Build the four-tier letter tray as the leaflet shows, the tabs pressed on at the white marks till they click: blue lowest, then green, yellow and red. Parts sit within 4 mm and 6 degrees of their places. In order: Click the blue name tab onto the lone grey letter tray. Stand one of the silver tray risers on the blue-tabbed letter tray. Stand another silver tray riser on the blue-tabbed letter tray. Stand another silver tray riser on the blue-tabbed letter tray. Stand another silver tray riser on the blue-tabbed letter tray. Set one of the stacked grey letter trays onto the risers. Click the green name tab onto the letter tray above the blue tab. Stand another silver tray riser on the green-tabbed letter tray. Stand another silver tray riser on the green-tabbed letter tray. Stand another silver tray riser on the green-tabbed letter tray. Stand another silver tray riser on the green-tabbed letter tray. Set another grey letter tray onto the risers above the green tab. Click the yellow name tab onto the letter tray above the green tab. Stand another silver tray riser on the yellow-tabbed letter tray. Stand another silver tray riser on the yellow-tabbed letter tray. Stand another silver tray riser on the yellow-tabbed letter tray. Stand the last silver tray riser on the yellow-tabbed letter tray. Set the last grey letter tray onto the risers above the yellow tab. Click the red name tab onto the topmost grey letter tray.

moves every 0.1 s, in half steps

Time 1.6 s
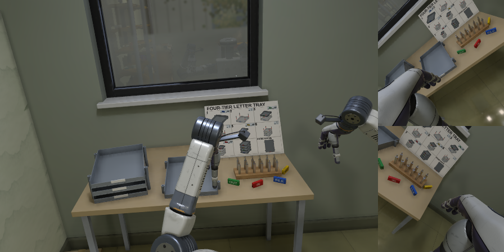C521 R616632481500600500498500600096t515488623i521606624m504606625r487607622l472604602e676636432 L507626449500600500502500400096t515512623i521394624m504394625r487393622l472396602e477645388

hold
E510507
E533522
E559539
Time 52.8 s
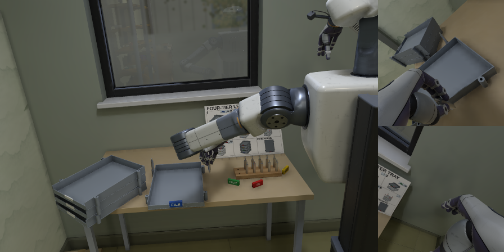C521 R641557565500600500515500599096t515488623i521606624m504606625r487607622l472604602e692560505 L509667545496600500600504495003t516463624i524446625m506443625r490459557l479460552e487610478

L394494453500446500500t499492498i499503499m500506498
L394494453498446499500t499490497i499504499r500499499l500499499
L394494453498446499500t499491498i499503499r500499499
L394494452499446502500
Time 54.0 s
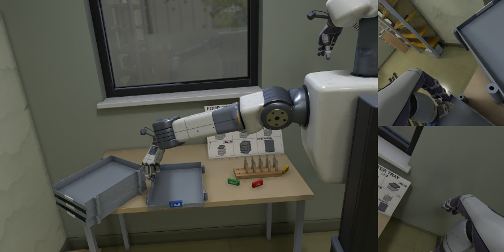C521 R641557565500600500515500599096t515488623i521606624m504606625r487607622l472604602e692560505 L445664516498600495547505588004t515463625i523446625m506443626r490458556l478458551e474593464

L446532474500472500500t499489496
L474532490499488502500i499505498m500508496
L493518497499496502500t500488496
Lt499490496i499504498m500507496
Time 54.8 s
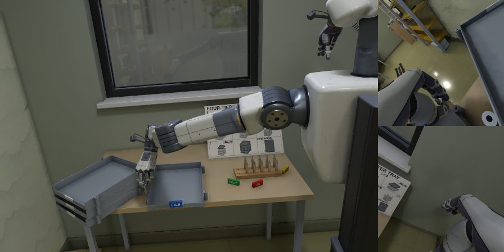C521 R641557565500600500515500599096t515488623i521606624m504606625r487607622l472604602e692560505 L437669512499600495535505594004t515464624i523446625m506443625r490457556l478458551e476597466

L497504501496500494500
L497506501
L497508501
L498508499
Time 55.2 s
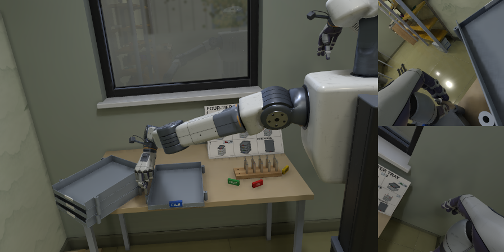C521 R641557565500600500515500599096t515488623i521606624m504606625r487607622l472604602e692560505 L437671512502600493535506594004t515464624i523446625m506443625r490457556l478458551e478599468

L500506500
hold
L502502501
L500506500
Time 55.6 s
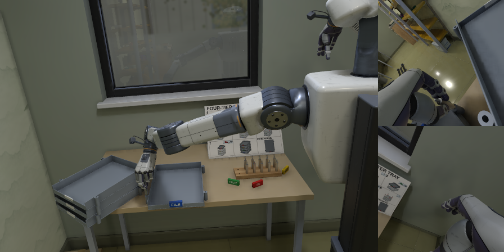C521 R641557565500600500515500599096t515488623i521606624m504606625r487607622l472604602e692560505 L437671512502600494535506594004t515464624i523446625m506443625r490457556l478458551e478599468

L500510500
L500512500
L500512500
L500510500
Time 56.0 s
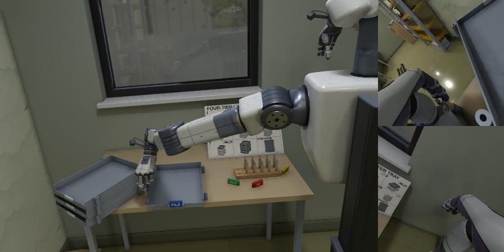C521 R641557565500600500515500599096t515488623i521606624m504606625r487607622l472604602e692560505 L437674512502600493535506594004t515464624i523446625m506443625r490457556l478458551e478601468

L500506500
hold
hold
hold
L500502500500502500500t499492498
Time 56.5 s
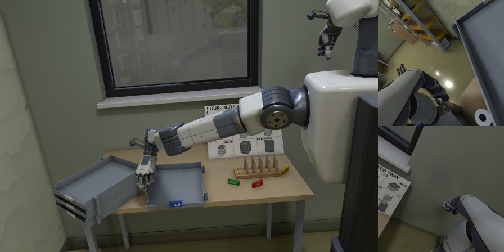C521 R641557565500600500515500599096t515488623i521606624m504606625r487607622l472604602e692560505 L437674512501600494535506594004t515464624i523446625m506443625r490457556l478458551e479601469

Lt500496499i500501500m500503499
Lt500501500i500499500m500499500
Lt500503500i500497500m500497500
L500502500500498500500t500504500i500495500m500495500
L500498500t500508500i501490500m500491500r500501502l500501501
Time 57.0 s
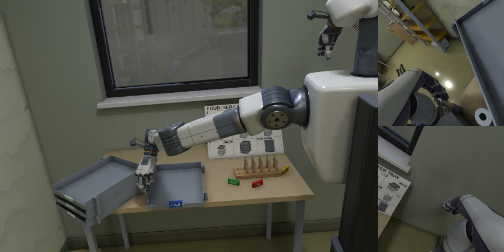C521 R641557565500600500515500599096t515488623i521606624m504606625r487607622l472604602e692560505 L437675512501600493535506593010t515467625i523443625m506440625r490457556l478458551e479601468

L502474501500500500500t500506500i500491500m500493500r500501504l501502505
L507446503500504500500m500497500r500503505l500502504
L529426509500514500500r500502506l500500504
L556424517500526500500r500500504l500501504
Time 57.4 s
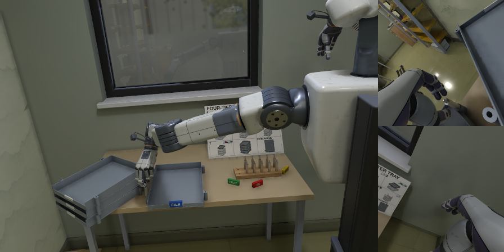C521 R641557565500600500515500599096t515488623i521606624m504606625r487607622l472604602e692560505 L439666513501600494538505592023t515472625i524434625m506434626r490460562l478460555e476596465

L583440526500538500500r500499503l501501504
L599462533500546500500r500500502
L607484535500550500500
L609496536501550498500r500501501l500500501
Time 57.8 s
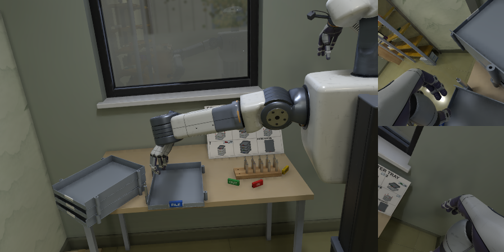C521 R641557565500600500515500599096t515488623i521606624m504606625r487607622l472604602e692560505 L455657518499600494560506579023t515473625i524434625m506434626r490459565l479461559e473589462

L609504536501548498500r500500501
L607508535501548498500
L608508538500550500500
L608508538500550500500e522540528
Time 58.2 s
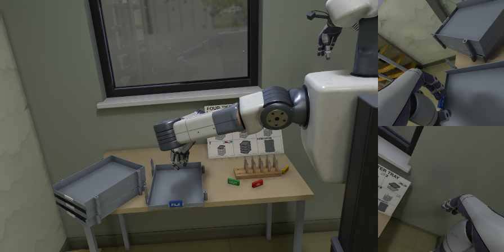C521 R641557565500600500515500599096t515488623i521606624m504606625r487607622l472604602e692560505 L479658526497600495586505550023t515473625i524434625m506434626r490460566l479461560e476596465

L609508536503550499500e521528534
L607508535503550499500e522520539
L609508536501550498500e526522543
L609506536500550500500e532526546
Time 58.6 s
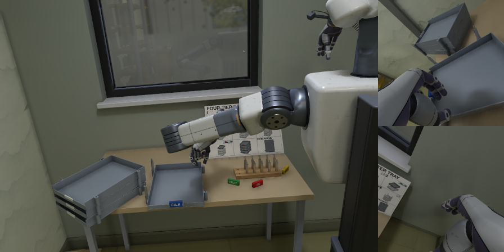C521 R641557565500600500515500599096t515488623i521606624m504606625r487607622l472604602e692560505 L501659534495600498598505517023t515473625i524434625m506434626r490460566l479461560e481602473

L607508535502550501500e535530543
L607508535503550499500e539532540
L607508535501550498500e541532539
L607508535501550498500e545530541
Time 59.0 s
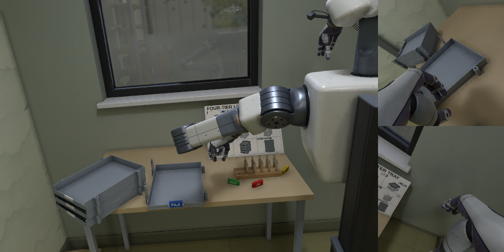C521 R641557565500600500515500599096t515488623i521606624m504606625r487607622l472604602e692560505 L523661541495600500598505482023t515473625i524434625m506434626r490460566l479461560e489608482

L609508536501550498500e547528542
L607508535503550499500e547524542
L606514534503550499500
L597522532501546498500
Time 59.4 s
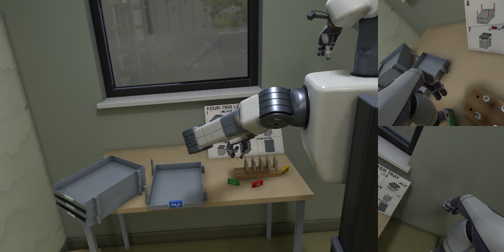C521 R641557565500600500515500599096t515488623i521606624m504606625r487607622l472604602e692560505 L545663548495600502586505449023t515473625i524434625m506434626r490460566l479461560e498613491

L569532523501532498500
L536538513500518500500
L512528503
hold
